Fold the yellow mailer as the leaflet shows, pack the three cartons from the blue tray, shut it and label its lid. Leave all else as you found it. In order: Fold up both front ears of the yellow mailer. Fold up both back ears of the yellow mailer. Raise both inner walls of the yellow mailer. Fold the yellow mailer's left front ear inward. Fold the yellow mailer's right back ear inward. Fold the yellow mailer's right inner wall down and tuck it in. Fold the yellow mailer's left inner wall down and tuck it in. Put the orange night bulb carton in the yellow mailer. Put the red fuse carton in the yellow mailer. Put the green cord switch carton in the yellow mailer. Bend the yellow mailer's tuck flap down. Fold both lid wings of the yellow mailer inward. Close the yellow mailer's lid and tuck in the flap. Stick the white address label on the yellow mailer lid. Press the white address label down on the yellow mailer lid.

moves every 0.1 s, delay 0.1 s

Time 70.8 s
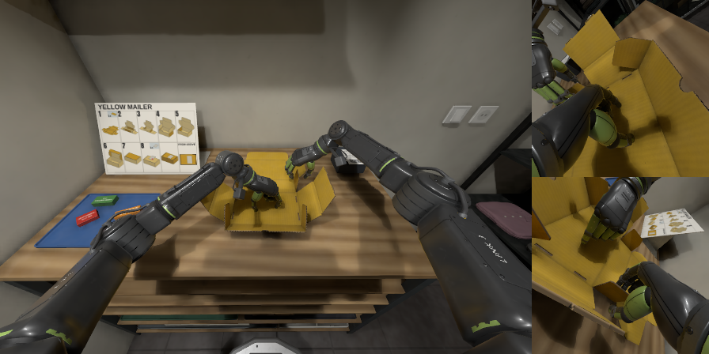C540 R530613386496598518400496501035t515520625i521570625m504569626r488571622l472590609e577567310 L500624354500600500401500483032t516489624i516430624m506456571r490460563l479461557e422591302 E500540

R499500500t500505500i500495500m500494500r500495500 Lt499493500i499492502m500500497
Rt500505500i500495500m500494500r500495500 Lt499497500i499489502m500500497r500500497l500500498
Rt500505500i500495500m500494500r500495500 Lt499499500i499487502m500500497l500500498
Rt500505500i500495500m500494500r500495500 Lt499500501i499485502r500499499l500499499
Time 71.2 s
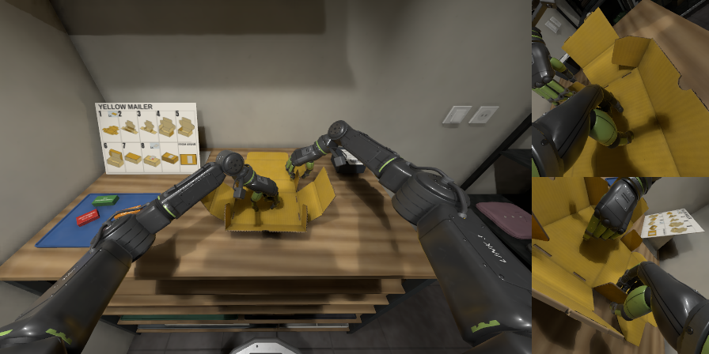C540 R529613386496598518400496501024t515525625i521564626m504563626r488565622l472590609e577567310 L500624354500600500402500483028t516488624i516433624m506456568r490460560l479460554e422591303 E500540

Rt500505500i500494500m500494500r500495500 Lt499501501i499484502r499498500l500499500
Rt500505500i500494500m500494500r500495500 Lt499502500i499485501m500500502r499499502l500500502
Rt500505500i500494500m500494500r500495500 Li499487501m500500503r500500503l500500503
Rt499505500i500494500r499495500 Lm500500504l500501503
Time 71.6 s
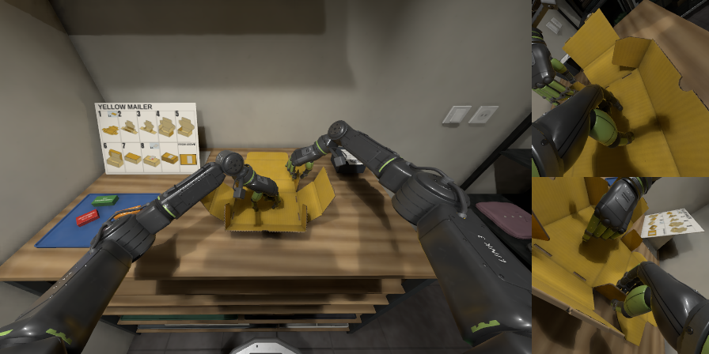C540 R529613386496598518400496501010t516531625i521557626m504555626r488559622l472590609e577567310 L500624354500600500401500483033t516489625i516428625m506456566r490459559l479460554e422591302 E500540

Rt499505500i500495500r499495500 Li499488501m500500503r500500502
Rt500505499r500495500 Lt499502500r500500502
Rt500503499i500497499m500498499r500493500 Lm500500502l501500501
Rt501510496i499493497m500496497 Li499488501
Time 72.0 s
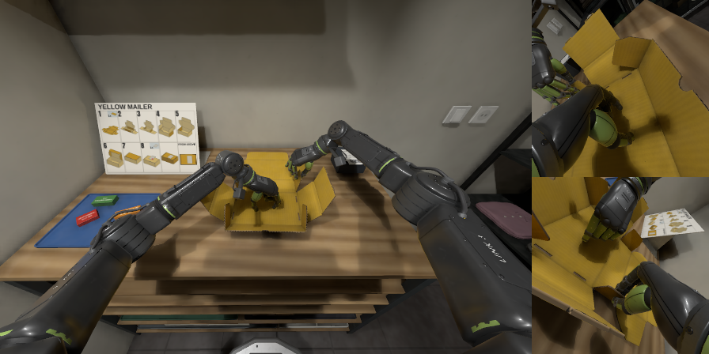C540 R529613386496598518400496501001t515536625i521552626m504552626r487553622l472590609e577567310 L500624354501600500401501483034t516490624i516427624m506457571r490459563l478461557e422592302 E500540

Rt502517494i499490496m500494497 Lr500500501
Rt502520492i499490495m500494497r501496498l501499500 Lm500500501l500500501
Ri499490496r501496498
R499498498501501500500
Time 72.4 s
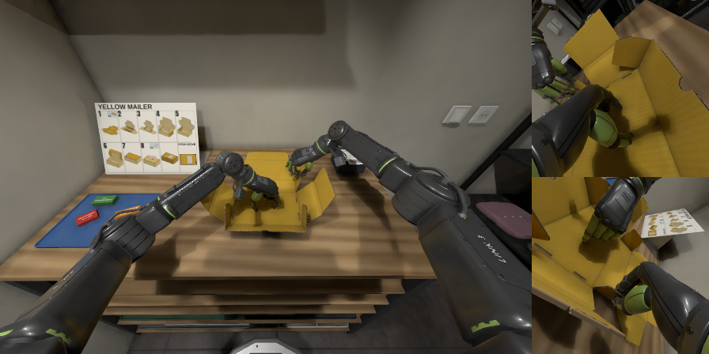C540 R529613386496598518400496501000t515537624i521550625m504550625r487549622l472589609e577567310 L500624353501600501401501483034t516490624i516426624m506457572r490459564l479461558e422592302 E500540

R497496494502502499500l500499500
R497494491504502499500e520496494
R498493488505501500500
R499493483507500500500i500491496l500499500
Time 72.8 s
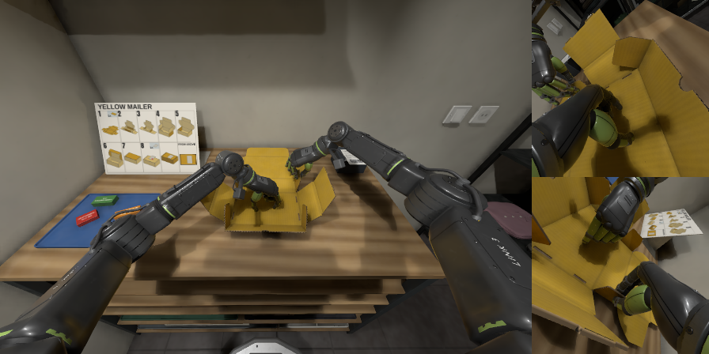C540 R528611383497597524400497502000t514536624i520549625m504550625r487549622l472588609e585566307 L500624353501600500401501483034t516490624i516426624m506457573r490459564l479461558e422592302 E500540

R499493480508500500500
R499494477508500500500
R498496475508500500500
R497499473508500500500
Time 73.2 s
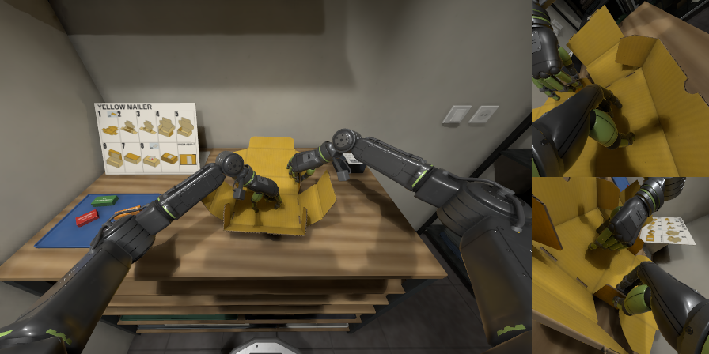C540 R529610376498594535400497502000t514536624i521549625m504549625r487549622l473587609e595566302 L501624353501600500401501483037t518491624i516422625m506457573r490459564l479461558e421592302 E500540

R497503472507500500500
R498507474505500500500e519498485
R498511476505500500500
R498514479504500500500t507520493m500496499r501496498l500499500
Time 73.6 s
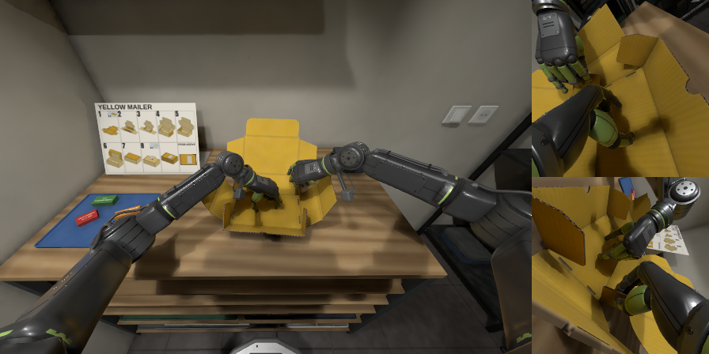C540 R528610366498588548400497502000t512537624i521550625m504549625r487549622l473587609e607566293 L501624353501600500401501483037t518491624i516420625m506457573r490459564l479461558e422592302 E500540

R499515483503499500500
R499514487
R500513490
R500515493
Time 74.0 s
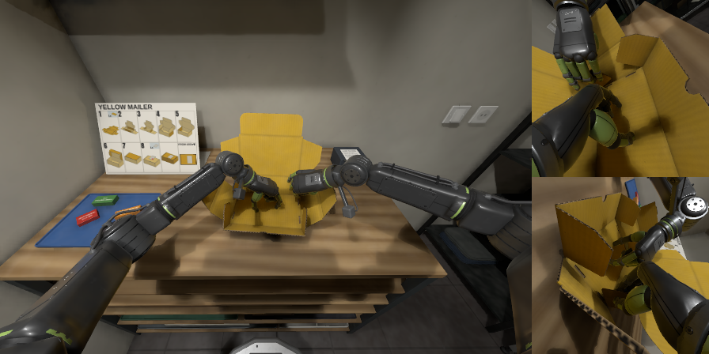C540 R528614362498586552400497501000t513537624i521550625m503550626r487548622l473586609e609567291 L501624353501600500401501483037t518490624i516420625m506457573r490459564l479461558e422592303 E500540

R500517494
R500515496
R501510499
hold
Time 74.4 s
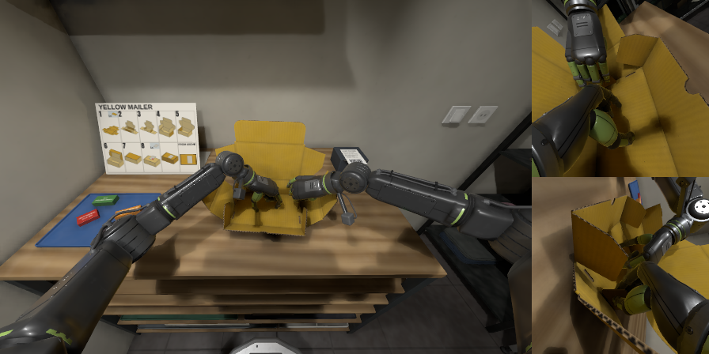C539 R527617359497586551400496501000t514538624i521551625m503550626r487548622l473586609e610569290 L501624354501600500401501483037t518490624i516420625m506457573r490459564l479461558e422592303 E500540

hold
L497491501t498490500i500508500r500500501
L496471500500501501500t498484499i500514499m500500499r500500499
Rt505518493i499489495m501495497l500499500 L492454496500503500500t500478498i501521497m500500497r500500497l500500498
L485452490500505500500t501480496i502519496m500500497l501500497
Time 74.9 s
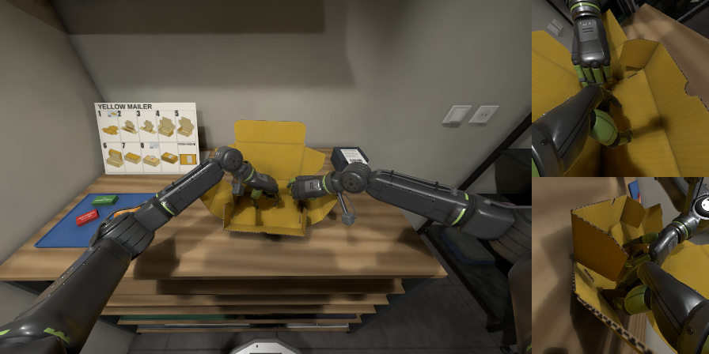C540 R527617359497586551400496501000t515538624i521551625m503550626r487548622l473586609e610569289 L499616353500600500401500484021t516479624i516430625m506457572r490459564l479461558e420587304 E500540

L476458484500506499500t499504501i499498501m500500503r500501503l500500502
L467466479500505499500t499509502i499489503m500501503r500501503l500500502e470487492
L462472476500505499500m500500502
L460478476499506499500m500499501r500500501l500500501
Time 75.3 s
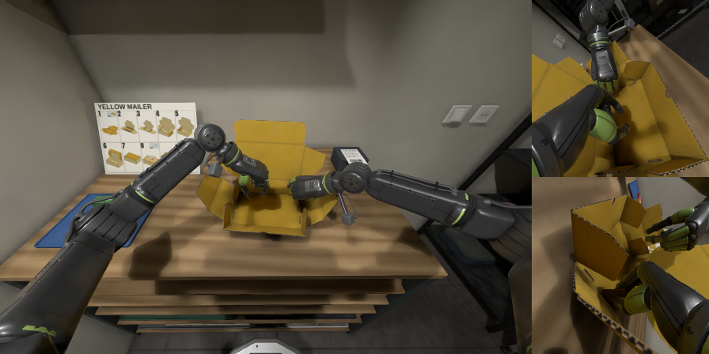C540 R527617359497586551400496501000t515538624i521551625m504550625r487548622l473585609e610569289 L488599345502600501400502492017t515476624i516431625m507457573r490460565l479461559e409581301 E500540

L460488480499506500500
L462498485499505500500
L472514491499504500500
L485527497
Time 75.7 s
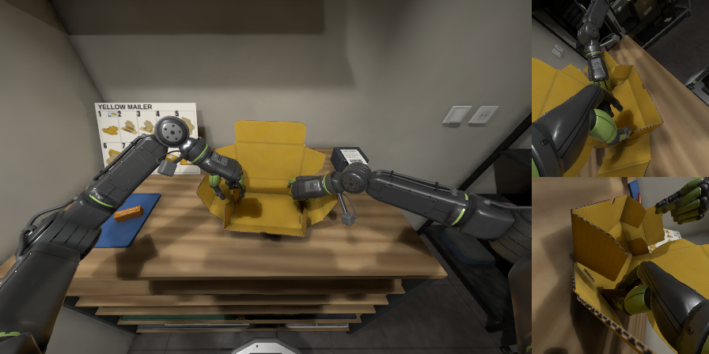C540 R528617359497586551400496501000t515538624i521551625m504550625r487548622l473585609e611569289 L472595338502600501400502499021t515478624i516428626m507456574r490460566l478461559e399581295 E500540

L494529500
L499524500
L501514500
hold
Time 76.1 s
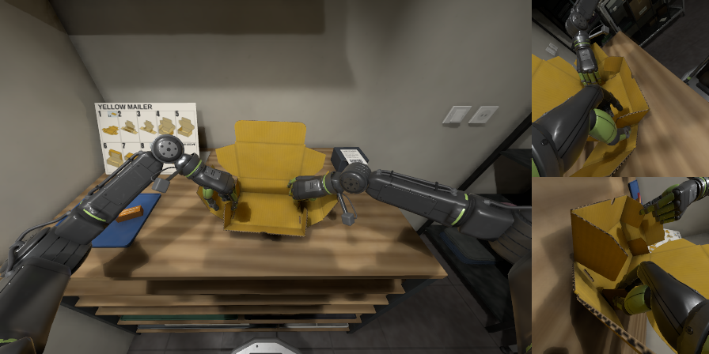C540 R528617359497586551400496501000t515538624i521551625m504550625r487548622l473585609e611569289 L469607338502600500400502501021t515478624i516428626m507456574r490460566l478461559e396587290 E500540

hold
hold
L500499499
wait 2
L500500499
hold
L500499499
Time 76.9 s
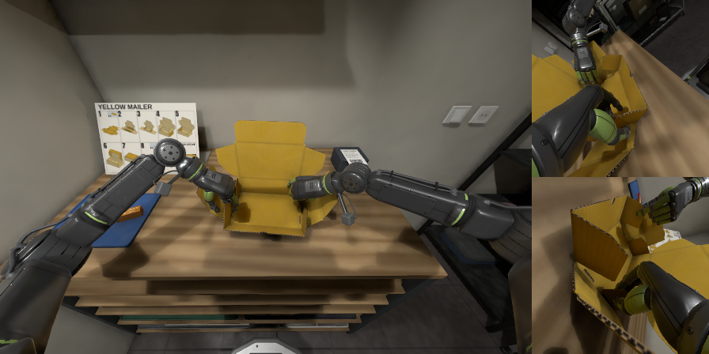C540 R528617359497586551400496501000t515538624i521551625m504550625r487548622l473585609e611569289 L469608338502600500400502501021t515478624i516428626m507456574r490460566l478461559e396587290 E500540

hold
Lt500496501i499506500
L502499500
L503499501t500495500i500506500
L503499501500501500500t500494500i501507500
Lt500494500i501506500
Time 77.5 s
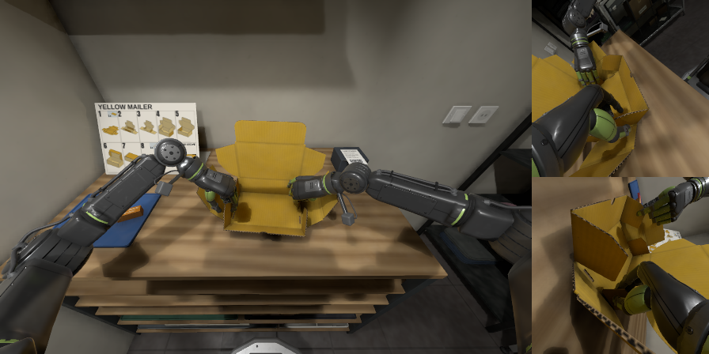C540 R528617359497586551400496501000t515538624i521551625m504550625r487548622l473585609e611569289 L469608338502600500400502501014t515474625i515434626m507456574r490460566l478461559e397587290 E500540

L500500499t500495500i501507500
Lt500494500i500506500
Lt500494500i500506500
Lt500494500i501507500
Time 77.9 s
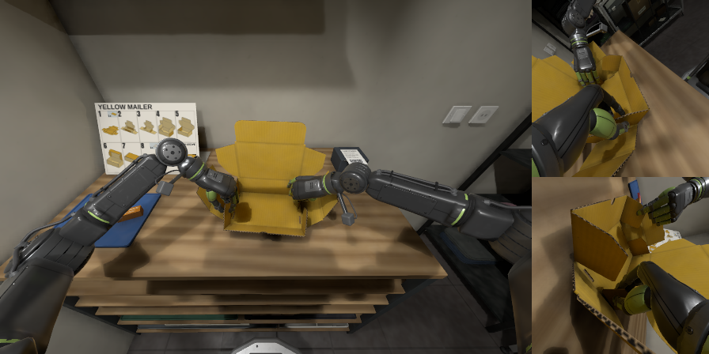C540 R528617359497586551400496501000t515538624i521551625m504550625r487548622l473585609e611569289 L469608338502600500400502502002t515466625i516443626m507456574r490460566l478461559e397587291 E500540

Lt500494499i501506499
Lt500494499
L500499500499499499500t500494498i501506498
L500501502495494493500t501486495i502514494m500500498r500499498l501500498
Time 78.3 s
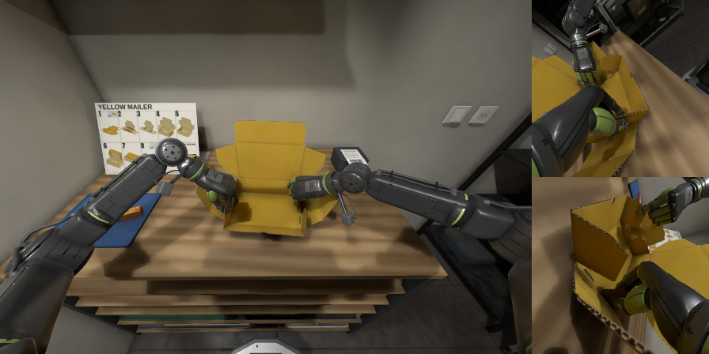C540 R528617359497586551400496501000t515538624i521551625m504550625r487548622l473585609e611569289 L469608338502600500400502502000t515462625i517447626m507456574r490460566l478461559e397587291 E500540

Rt505517494i498488495r501495498l500499500 L500504506490489488500t502479491i504522490m500500497r500500497
L500504511490492491500t503478490i505523489m500500497l501500497
L502505515492497497500m500500497r500500497
L503507517493499500500m500500497r500500497l501500498
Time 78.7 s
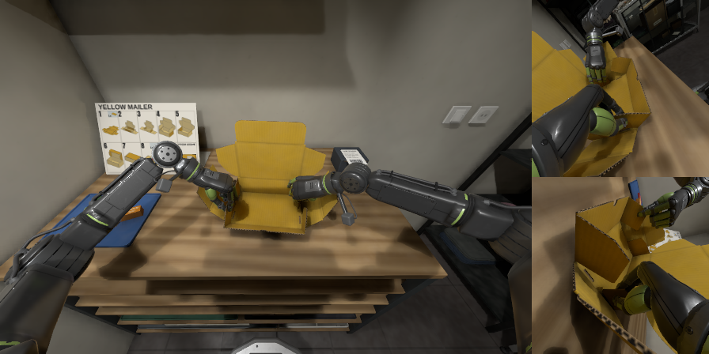C540 R528618359497586551400497501000t515538624i519551625m504550625r487548622l473584609e611569289 L470609340515598489402514490000t515460624i517448625m507456571r491460563l479461557e397590290 E500540

R502505500499501500500i501489496l500499500 L502508518493500500500m500500497r500500497l500500498
L502511517493500500500
L502512516493500500500t503480492m500500497r500500497l500500498
L501511515495500500500
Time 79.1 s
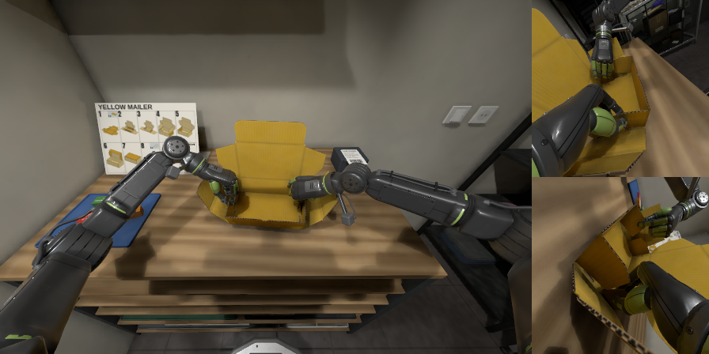C540 R527617359497586551400496501000t515538624i521551626m504550625r487548622l473583609e610569289 L471612348516596477402514487000t514459623i517448625m507456567r491460560l479461554e406588297 E500540

R502506499 L501511513495500500500m500500497r499499498l500499498
L501514511493500500500
L501517509492500499500m500499498r499499499l500499499
L500514505495500500500
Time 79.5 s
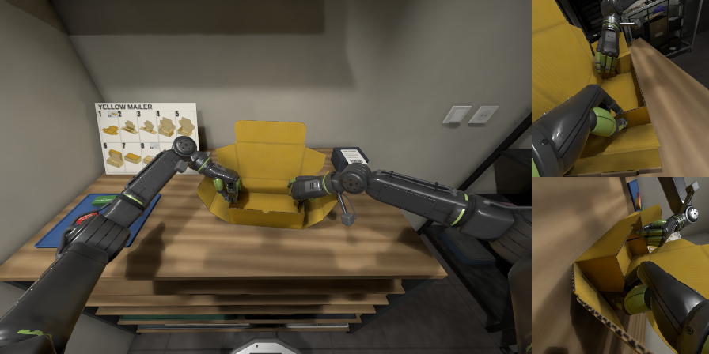C540 R528617359497586551400496501000t515538624i521551626m504550625r487548622l473583609e611569289 L471615353517593469402514486000t515460624i517449625m507456564r490460558l479460552e412587300 E500540

Lt501478491m500499499r500499499l500499499
L500514502
hold
R501505500t503513495i499491496m501496498r501496498l500499500 Lr500498499l500499500
R499502500t501504499i500497499m500499500r500499499l500499500
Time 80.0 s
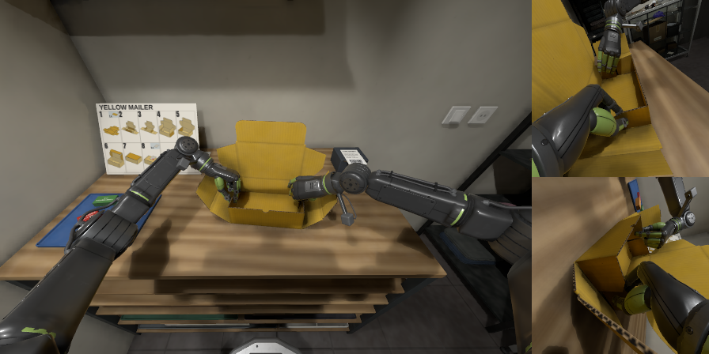C539 R528618360498586551400496502000t515538624i521551626m504550625r487548622l473583609e610569290 L471615355518592466402515487000t516460624i517449625m507455563r490459557l478459551e414587302 E500540

R496497501t500499500i500501500m500501500r500501500l500501500
R494488501t500497500i500503500m500503500r500503500l500504500
R493477502t500496500i500505500m500505500r500506500l500505500
R495468501t500484500i500519500m500515500r500519501l500511498
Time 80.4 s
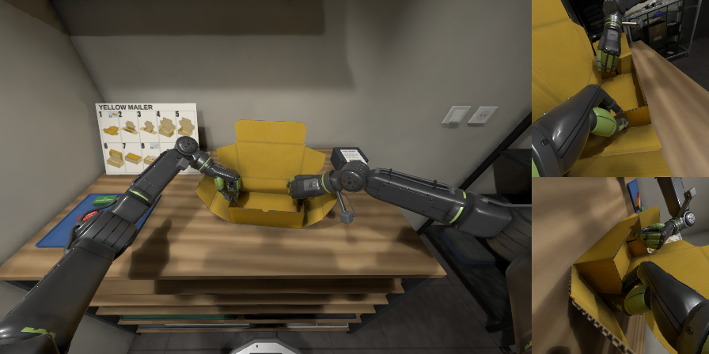C539 R526615359498586550400497502002t515535624i521553626m504551625r487549622l472584609e610568291 L471615355518592466402514486000t516460624i517449625m507455563r490457556l478458551e414587302 E500540

R497465499m500513499r500516500l501507498
R499478499t500491500i500512500m500513500l501501500
R500494501t500501500i500503500r501505499l500498501
R500500502r500505500l500495501
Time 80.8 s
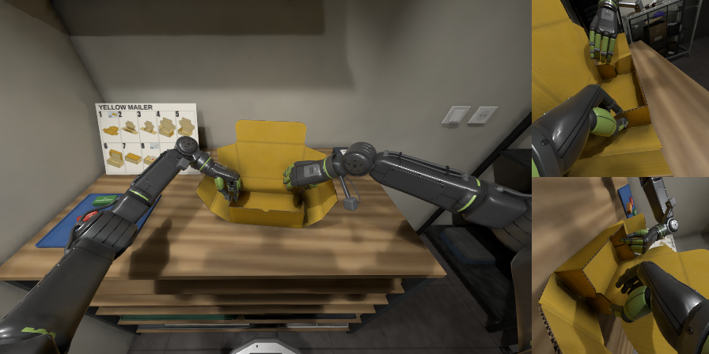C539 R525603359498586551400497502033t515520624i521570626m504566625r487566622l473593608e610563291 L471615355518592466402515486000t516460624i517449625m507455563r490457556l478458551e414587302 E500540

R500500502l500495501
Rm500501500l500494500
Rl500492500
R500501502l500489500
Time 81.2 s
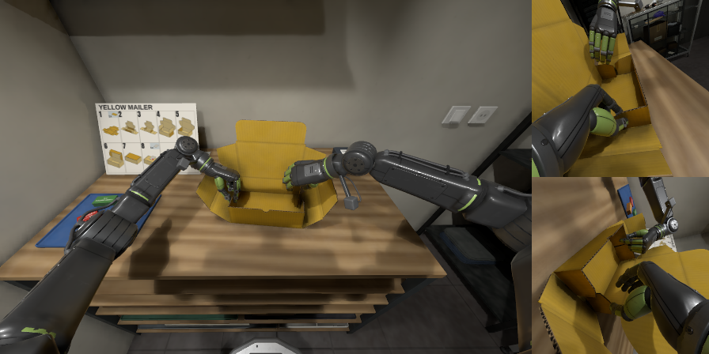C539 R525602359498586550400497502031t515523625i521570626m504570625r487570622l472586609e610563291 L471615355518592466402515486000t516460624i517449625m507455563r490457556l478458551e414587302 E500540

R500501503l500489500
R500501503l500493500
hold
hold
